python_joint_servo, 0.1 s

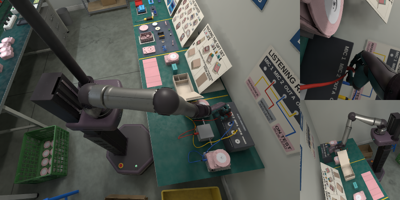R joints 14 77 23 84 -11 -52 -89, 752 27 137, 79 -47 -38, 55 83 11, 1, tips 15 35 106, 19 56 108, 7 45 63, -10 43 57, -22 42 51. Torso joints 878. Base. Camera 402 -338 997, -12 49 -87, 99 4 -11
arm.servo_j([0.238, 1.341, 0.396, 1.466, -0.196, -0.900, -1.554])
arm.gripper.move(0.001)
arm.move_thumb(0.015, 0.035, 0.106)
arm.move_index(0.019, 0.056, 0.108)
arm.move_middle(0.007, 0.045, 0.063)
arm.move_ring(-0.010, 0.043, 0.057)
arm.move_little(-0.022, 0.042, 0.051)
torso.move(0.878)
base.move(0.000, 0.000, 0.000)

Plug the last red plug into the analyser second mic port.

arm.servo_j([0.236, 1.353, 0.391, 1.452, -0.198, -0.893, -1.553])
arm.gripper.move(0.000)
arm.move_thumb(0.020, 0.056, 0.093)
arm.move_index(0.023, 0.036, 0.094)
arm.move_ring(-0.010, 0.043, 0.056)
